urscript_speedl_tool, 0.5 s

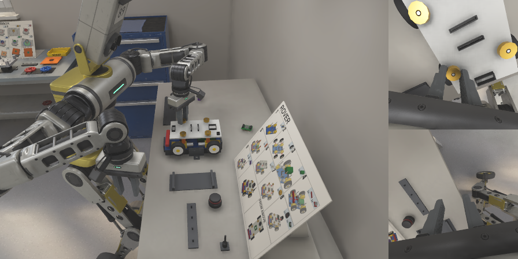R -192 570 510, 0 100 -1, -99 0 16, 32. L -65 646 952, 0 100 0, -61 0 -79, 24. Base. Camera 753, -2 59 81, 100 3 0

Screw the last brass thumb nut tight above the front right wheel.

speedl(in_tool([0.000, 0.000, 0.000, 0.00, 0.00, 0.00]), a=5) # right
rq_move(180) # right
speedl(in_tool([0.000, 0.000, 0.001, -0.01, 0.00, 1.40]), a=5) # left
rq_move(166) # left
set_base([0.000, 0.000, 0.000])
